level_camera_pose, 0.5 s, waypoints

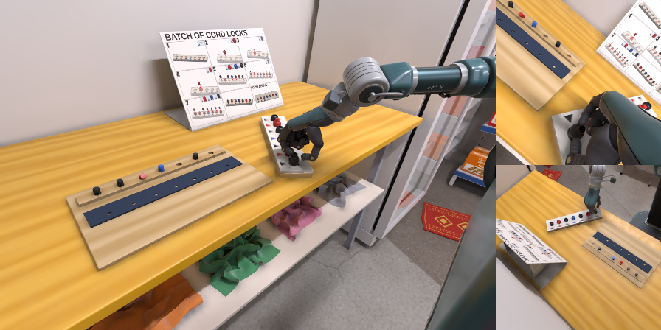R 133 327 555, -4 99 -10, -78 4 63, 11, tips 17 29 107, 18 66 108, 6 43 74, -10 40 66, -21 39 60. Base. Camera 367, 2 53 84, 100 -4 0
R533582389496599490422504563011t500500500i500500500m500500500r500500500l500500500 B500500500

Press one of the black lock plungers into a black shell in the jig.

R533583389496599489422503563011i500499500m501500499
